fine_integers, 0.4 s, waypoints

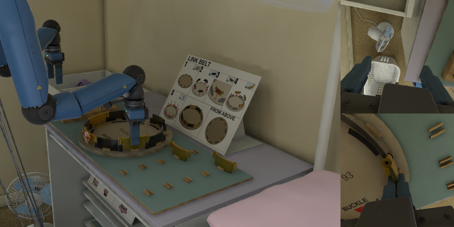R 447 -193 60, 0 0 -100, -30 -95 0, 7. L 418 467 123, 0 0 -100, 0 -100 0, 94. Base. Camera -216 -1350 648, 54 77 -34, 82 -57 2
44716,-19328,6024,-31046,4777,-28,684,41759,46665,12324,31415,1,-7,9400,0,0,0

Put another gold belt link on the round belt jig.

44657,-19344,5736,-31046,4776,-26,0,41736,46657,12349,31417,1,-6,9400,-15,-5,0
